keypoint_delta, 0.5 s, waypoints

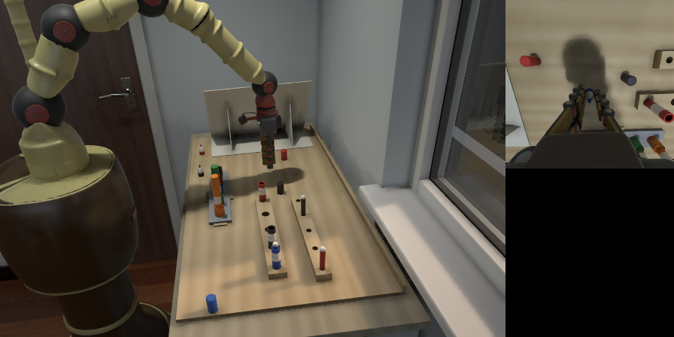R 14 647 1179, 1 100 0, 11 0 -99, 20. Base. Camera 732, -3 49 87, 100 7 0

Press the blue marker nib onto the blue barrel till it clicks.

R498438425499500489497500508 B500500500
